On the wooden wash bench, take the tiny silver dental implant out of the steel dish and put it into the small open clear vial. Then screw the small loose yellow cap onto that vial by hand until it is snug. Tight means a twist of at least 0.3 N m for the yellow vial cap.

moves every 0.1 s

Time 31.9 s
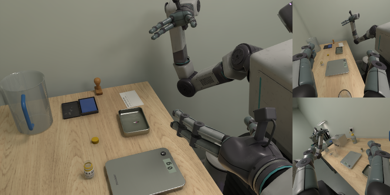C534 R523577470463507407414535537126t500425646i512574647m488574647e554665530 L532578347476518595596518521126t500575645i512426647m488426647e597646294

R501499500 L501499500
hold
hold
L502498500
R502498500
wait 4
R501499498
R499500489503497499500t500506500i500494500m500494500
R497501480505495497500t500512500i500489500m500489500
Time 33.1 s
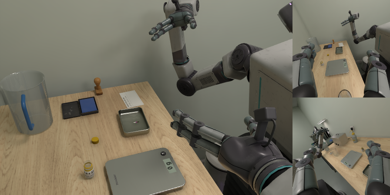C534 R522577467466510407413535536124t500429646i512570647m488570647e554664530 L532578347476518595596518521126t500575645i512426647m488426647e597646294

R498500484t500511500i500489500m500489500
R500500494501499499500t500509499i500490499m500490499
R502499500t500507500i500489500m500489500
Rt500506500i500489500m500489500
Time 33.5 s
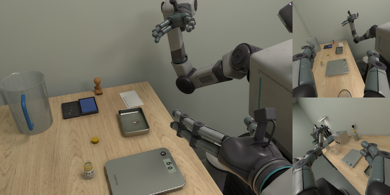C534 R521578464468513406413536535097t500441646i512555647m488555647e552662532 L532578347476518595596518521126t500575645i512426647m488426647e597646294

Rt500506500i500488500m500488500
Rt500506500i500489498m500489498
R502498500t500507500i500489493m500489493
R502497500t500508500i500488487m500488487
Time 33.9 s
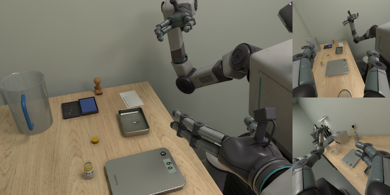C534 R522578464468513406413536535074t500449646i512540642m488540642e552662532 L532578347476518595596518521126t500575645i512426647m488426647e597646294

Rt500509497i500488486m500488486
Rt500509494i500489491m500489491
Rt500509491i500489496m500489496
Rt500510488i500491499m500491499
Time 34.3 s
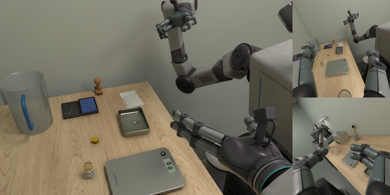C534 R522577464468513406413536535048t500461639i512526631m488526631e552662532 L532578347476518595596518521126t500575645i512426647m488426647e597646294

Rt500511489
Rt500509493
R502499499t500507497
R501499496501499500500t500506500
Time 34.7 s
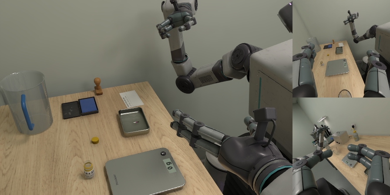C534 R522578464468513406413536534032t500472629i512522631m488522631e552662532 L532578347476518595596518521126t500575645i512426647m488426647e597646294

R500500493502499499500t500505500
R499501490503498498500t500505499i500499499m500499499e493494499
R499502486504497498500t500505499i500497499m500497499e490493497
R498503483505497497500t500499500i500499500m500499500e489491498
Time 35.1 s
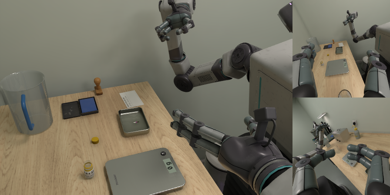C534 R521579460471517406413536533026t500478629i512521630m488521630e550659532 L532578347476518595596518521126t500575645i512426647m488426647e597646294

R497505480506497497500t500501500i500498500m500498500e489489500
R497507477507497496500t500500501i500501501m500501501e488487500
R497509475508497495500i500501500m500501500e487485500
R497511474510497495500e486483500
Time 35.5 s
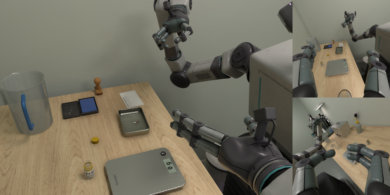C534 R519582450477529407414538533025t500478630i512520631m488520631e545654532 L532578347476518595596518521126t500575645i512426647m488426647e597646294

R496514473511497495500i500501500m500501500e486481500
R495517473512498494500e486479501
R494520474513499494500e487479501
R494524475514500494500e488477501
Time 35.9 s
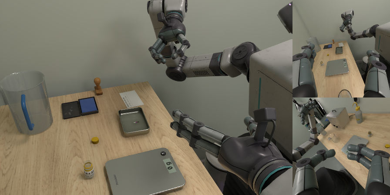C534 R516592437483549414416539539026t500478630i512521630m488521630e539645533 L532578346476518595596518521126t500575645i512426647m488426647e597646294

R493526478515501494500e490477502
R492529482516502494500e491477502
R490532486517504494500e492476503
R489534491516505494500e494477504
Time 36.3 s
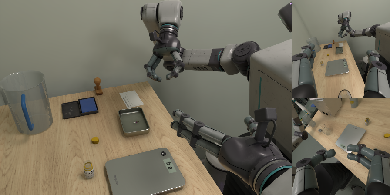C534 R512606431486569429422536551026t500478630i512521630m488521630e535635534 L532578346476518595596518521126t500575645i512426647m488426647e597646294

R488536495516506494500e496477505
R487536501516508494500e497478504
R486536506517509495500e498478505
R486536511516509495500e500480505
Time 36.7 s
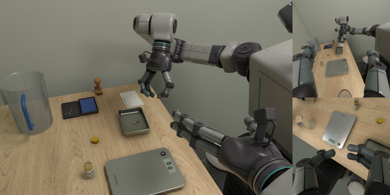C534 R506622432486585450431528567026t500478630i512521630m488521630e534625536 L532578346476518595596518521126t500575645i512426647m488426647e597646294

R485535515515510495500e501482505
R485534519515510496500e502483506
R486531522514510496500e502485505
R487529524513510496500e503486505
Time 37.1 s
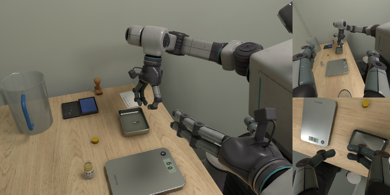C534 R499637440486595471444517581026t500478630i512521630m488521630e536618539 L532578346476518595596518521126t500575645i512426647m488426647e597646294

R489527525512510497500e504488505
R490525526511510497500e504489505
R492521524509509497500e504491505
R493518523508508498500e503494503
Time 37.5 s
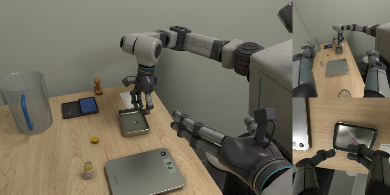C534 R495648451488598487456506590026t500478630i512521630m488521630e538613542 L532578347476518595596518521126t500575645i512426647m488426647e597646294

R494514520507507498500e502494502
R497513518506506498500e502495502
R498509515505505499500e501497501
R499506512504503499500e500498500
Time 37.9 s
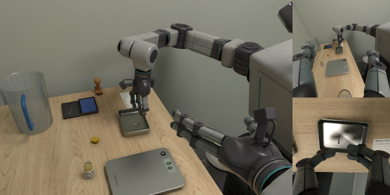C534 R493653459489599496464500593026t500478630i512521630m488521630e540611544 L532578347476518595596518521126t500575645i512426647m488426647e597646294

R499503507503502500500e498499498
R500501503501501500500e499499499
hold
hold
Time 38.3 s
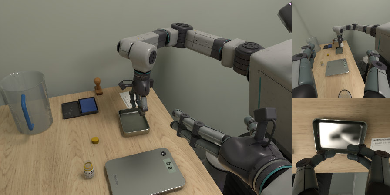C534 R492654460490599498465499594026t500478630i512521630m488521630e540610544 L532578347476518595596518521126t500575645i512426647m488426647e597646294

hold
hold
R497503498501503497500t500494500i500505500m500505500
R494507496501506494500t500489501i500511500m500511500
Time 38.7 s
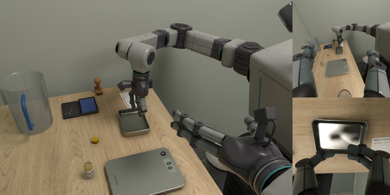C534 R491656460493600499468499595031t500475630i512524631m488524631e539610544 L532578347476518595596518521126t500575645i512426647m488426647e597646294

R493509495501507493500t500486506i500516508m500516508
R494508496501506495500t500485512i500518515m500518515
R497507498501504497500t500483514i500518514m500518514
R500506499t500482509i500517508m500517508
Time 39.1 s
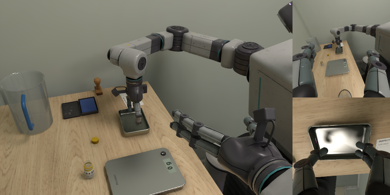C534 R489659458500600500475500597069t500458641i512544644m488544644e535612540 L532578346476518595596518521126t500575645i512426647m488426647e597646294

R501505499500500499500t500484504i500514503m500514503
R501504500
R501503500500500500500i500505500m500505500
R501503499t500497500
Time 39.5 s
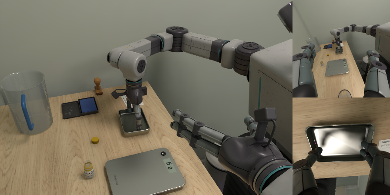C534 R489662458500600500475500597098t500442646i512557647m488557647e535612539 L532578346476518595596518521126t500575645i512426647m488426647e597646294

R503502493
R504500489t500499500
R503499491
R502499496
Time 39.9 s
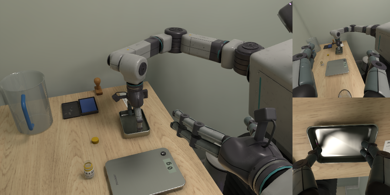C534 R490663455500600500475500597100t500441646i512558647m488558647e534613538 L532578346476518595596518521126t500575645i512426647m488426647e597646294

hold
hold
R496497500501501500500
R492496499502502501500
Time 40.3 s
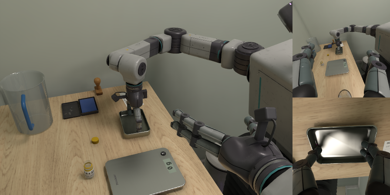C534 R489662455500600501475499597100t500441646i512558647m488558647e533613537 L532578347476518595596518521126t500575645i512426647m488426647e597646294

R492497498
R495499497
R498501498
R501503500
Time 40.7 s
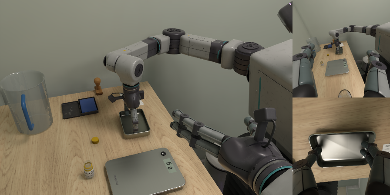C534 R487663454500600502477498597100t500441646i512558647m488558647e531613535 L532578346476518595596518521126t500575645i512426647m488426647e597646294

R502503501
R501502501
hold
hold
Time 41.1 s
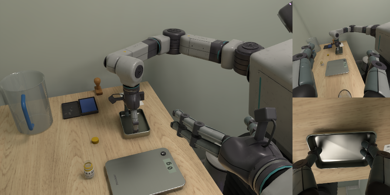C534 R487664454500600502477498597100t500441646i512558647m488558647e532613535 L532578347476518595596518521126t500575645i512426647m488426647e597646294

hold
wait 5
Rt500499500
hold
hold
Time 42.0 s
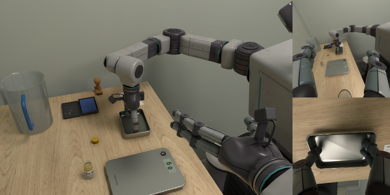C534 R487664454500600502477498597100t500441646i512558647m488558647e532613535 L532578346476518595596518521126t500575645i512426647m488426647e597646294

R500497504497500499500t500497499i500502499m500502499
R499496508495500499500t500490499i500508500m500508500
R500496507496500499500t500492500
R501498503498500500500t500496500
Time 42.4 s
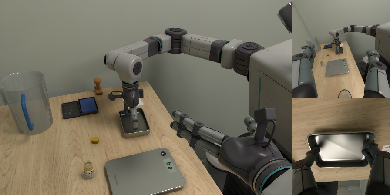C534 R486663456501600497477503597108t500437646i512562647m488562647e534613538 L532578347476518595596518521126t500575645i512426647m488426647e597646294

R501497501496500499500t500496499i500504499m500504499
R501495501493500498500t500494499i500504499m500504499
R500494503492500498500i500504499m500504499
R500494503492500498500t500492498i500505498m500505498
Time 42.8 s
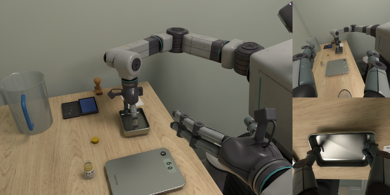C534 R486662456502600491477509597109t500438647i512563647m488563647e536614540 L532578346476518595596518521126t500575645i512426647m488426647e597646294

R501498501498500500500t500492497
R502502499504500501500t500491497i500506498m500506498
R502503497507500502500t500490497m500507498
R501503497506500502500t500489497i500507498
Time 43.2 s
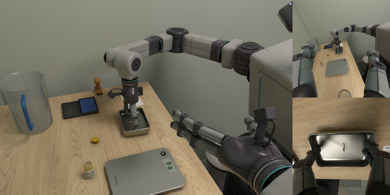C534 R486662456502600491477509597108t500438646i512563647m488563647e535614539 L532578347476518595596518521126t500575645i512426647m488426647e597646294

R501501498504500501500t500488497m500508498
R501500500t500487496i500508498
Rt500486496m500509498
R501499500500500500500i500509497m500509497
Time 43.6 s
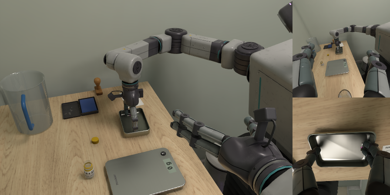C534 R486663456501600496477504597109t500437646i512563647m488563647e534614538 L532578346476518595596518521126t500575645i512426647m488426647e597646294

Rt500485495i500510497m500510497
hold
R502499500t500495498i500503498m500504498
R502500500501500501500t500505499i500495499m500495499
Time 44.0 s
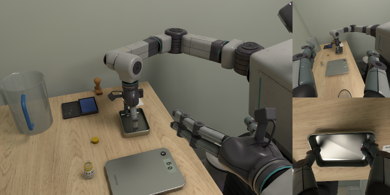C534 R486663456501600497477503597108t500437646i512562647m488563647e534614538 L532578346476518595596518521126t500575645i512426647m488426647e597646294

R503501499502500501500t500510499i500490499m500491499
R503501497503500500500t500511500i500488500m500489500
R502500496502500500500t500508500i500487500m500488500
R502499495t500505500i500494500m500489500
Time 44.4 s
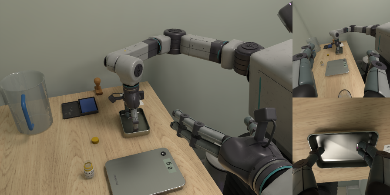C534 R487664455500600500477500597084t500448645i512549646m488550647e533614536 L532578346476518595596518521126t500575645i512426647m488426647e597646294

R503499494t500504500i500495500m500495500
R503499494t500505500i500496500m500496500
R502499495t500500501i500494500m500495500
Rt500510500i500486499m500486499
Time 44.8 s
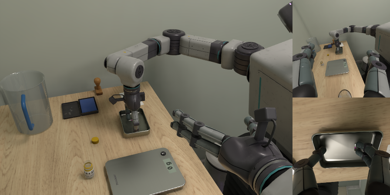C534 R487664452500600500477500597075t500452646i512544646m488544646e531614535 L532578347476518595596518521126t500575645i512426647m488426647e597646294

Rt500521498i500481498m500480498
Rt500519498i500486499m500486499
Rt500494500i500510501m500510501
R501498500
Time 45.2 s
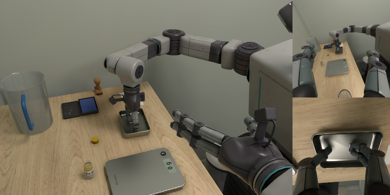C534 R487664452500600500477500597047t500468645i512531646m488531646e531614535 L532578346476518595596518521126t500575645i512426647m488426647e597646294

Rt500486501
Rt500495500i500507500m500508500
R501499503t500504493i500496492m500496492
R500500508t500510488i500489485m500489485
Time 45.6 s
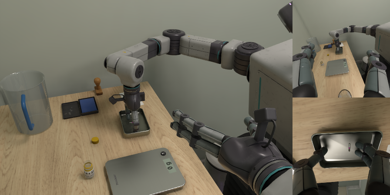C534 R487664452500600500477500597069t500456644i512543645m488543645e531614535 L532578346476518595596518521126t500575645i512426647m488426647e597646294

R500500511t500511485i500489485m500488485
R499501511t500510495i500499501m500499501
R500503507t500496503i500500499m500500499
R500506504t500497501i500498497m500498497
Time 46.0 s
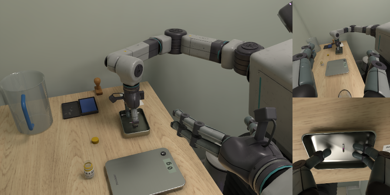C534 R487665457500600500477500597050t500467635i512535636m488535637e534614538 L532578347476518595596518521126t500575645i512426647m488426647e597646294

R501507501t500498497m500497494
R501507500t500504495i500501500m500501500
R501505500t500508497i500496499m500496499
Rt500511497i500492498m500492498
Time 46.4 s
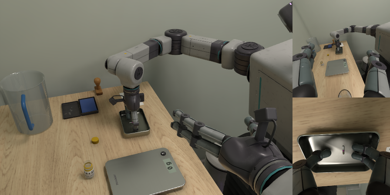C534 R487668457500600500477500597043t500470630i512530631m488530631e534615538 L532578346476518595596518521126t500575645i512426647m488426647e597646294

Rt500508498
Rt500504497i500496498m500496498
Rt500499499i500501500m500501500
Rt500501500i500498500m500497500
Rm500498500
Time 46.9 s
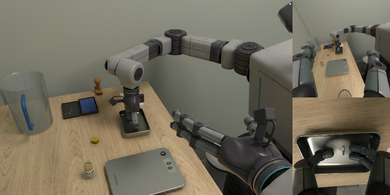C534 R487668457500600500477500597032t500475628i512525629m488525629e534615538 L532578346476518595596518521126t500575645i512426647m488426647e597646294

Ri500497500m500497500
Rt500502500i500497500m500498500
Rm500498500
hold
Rt500502500i500498500m500498500
hold
Rm500498500
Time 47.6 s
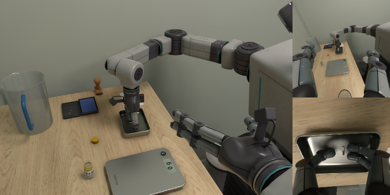C534 R487668457500600500477500597024t500479628i512519629m488520629e534615538 L532578346476518595596518521126t500575645i512426647m488426647e597646294

Rt500502499i500498500
Rt500502499m500498500
Rt500502500
Ri500499500m500498500
Rt500503502i500497502m500497502
Rt500503501m500497501
Rt500504501i500496501m500496501
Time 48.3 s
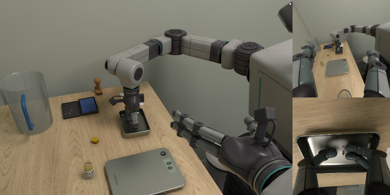C534 R487668457500600500477500597016t500483629i512516630m488516630e534615538 L532578347476518595596518521126t500575645i512426647m488426647e597646294

Rt500504500i500495500m500495500
Ri500495500m500495500
Rt500503500i500495500m500495500
Rt500503500i500495500m500495500
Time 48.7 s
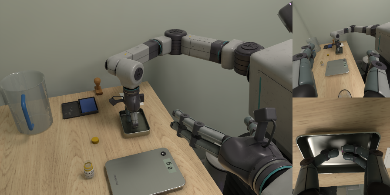C534 R487668457500600500477500597008t500486629i512511630m488511630e534615538 L532578346476518595596518521126t500575645i512426647m488426647e597646294

Rt500503500i500496500m500495500
Rt500504500i500496500m500495500
Rt500504500i500496500
Rt500501500
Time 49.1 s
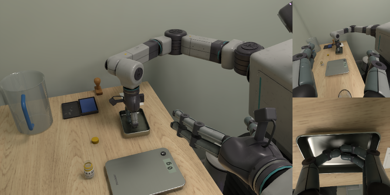C534 R487668457500600500477500597000t500490629i512507630m488506630e534615538 L532578346476518595596518521126t500575645i512426647m488426647e597646294

Rt500500499i500499499m500499499
Rt500502498i500498498m500498498
Ri500499499
Ri500498499m500498499
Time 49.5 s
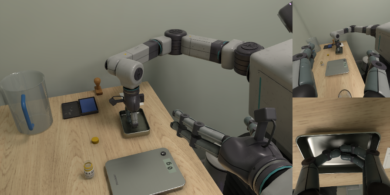C534 R487668457500600500477500597000t500490629i512506630m488506630e534615538 L532578346476518595596518521126t500575645i512426647m488426647e597646294

Rt500503499
hold
R501498500
R501495500
R501492500
